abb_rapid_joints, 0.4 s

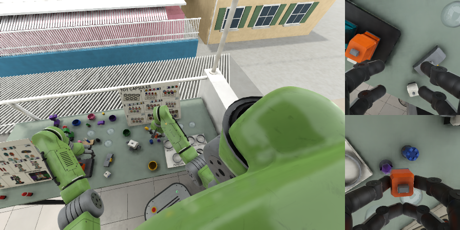R joints 0 -20 43 81 149 115 105, 472 -164 97, 17 12 -98, 77 60 21, 21, tips 19 -19 146, 18 18 146, -18 5 141, -18 -5 141. L joints 7 4 40 63 127 138 -144, 532 253 142, -2 1 -100, 9 -100 -1, 44, tips 18 30 147, 18 -30 147, -18 -30 147, -18 30 147. Torso joints 836. Base. Camera 93 -40 852, 48 -32 -82, -55 -84 0
T_ROB_R: MoveAbsJ [-0.3,-19.9,43.2,80.7,148.7,115.4,105.5], vmax, fine, tool0;
T_ROB_R: g_MoveTo 20.8;
T_ROB_R: Set_thumb [19.1,-18.9,145.8];
T_ROB_R: Set_index [18.4,17.9,145.6];
T_ROB_R: Set_middle [-18.4,4.9,141.2];
T_ROB_R: Set_ring [-18.4,-4.9,141.2];
T_ROB_L: MoveAbsJ [6.8,4.2,39.5,63.5,126.9,138.1,-144.4], vmax, fine, tool0;
T_ROB_L: g_MoveTo 44.0;
T_ROB_L: Set_thumb [18.0,29.8,147.0];
T_ROB_L: Set_index [18.4,-30.2,146.6];
T_ROB_L: Set_middle [-18.4,-29.7,146.6];
T_ROB_L: Set_ring [-18.4,29.6,146.6];
Set_torso [836.2];
Set_base [0.0,0.0,0.0];

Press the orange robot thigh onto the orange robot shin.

T_ROB_R: MoveAbsJ [-8.7,-16.0,46.9,71.4,149.3,123.2,64.0], vmax, fine, tool0;
T_ROB_R: g_MoveTo 6.0;
T_ROB_R: Set_thumb [18.9,9.3,132.1];
T_ROB_R: Set_index [18.4,-20.1,124.7];
T_ROB_R: Set_middle [-18.4,-18.3,127.1];
T_ROB_R: Set_ring [-18.4,18.9,126.3];
T_ROB_L: MoveAbsJ [6.8,4.2,39.6,63.5,127.0,138.2,-144.4], vmax, fine, tool0;
T_ROB_L: g_MoveTo 43.4;
T_ROB_L: Set_index [18.4,-30.1,146.6];
T_ROB_L: Set_middle [-18.4,-29.4,146.2];
T_ROB_L: Set_ring [-18.4,29.4,146.2];
Set_base [-0.2,0.0,0.0];
